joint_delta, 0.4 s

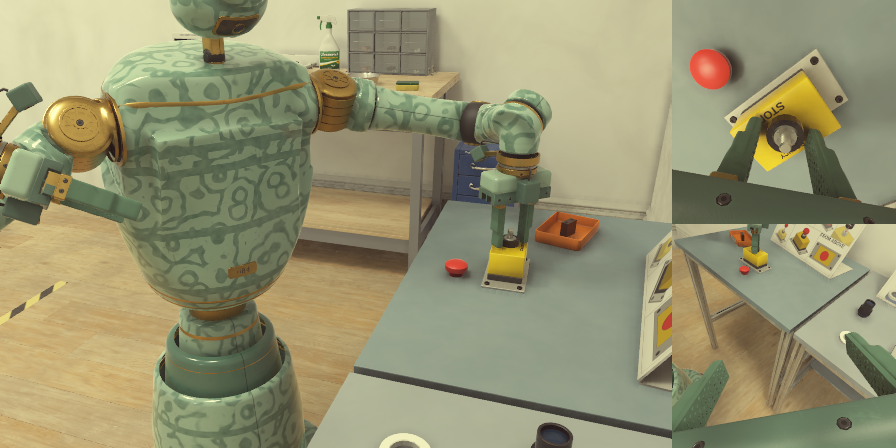R joints 44 58 6 114 -96 105 -87, 452 -266 1099, 24 85 -47, 94 -7 35, 110. L joints 75 64 -52 106 -147 133 156, 486 364 921, 0 0 -100, 22 98 0, 42. Torso joints 237. Base. Camera 1137 -410 1345, -78 50 -38, 54 84 -2

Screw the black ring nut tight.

R500500501500500500500500 L497499503500497502520477
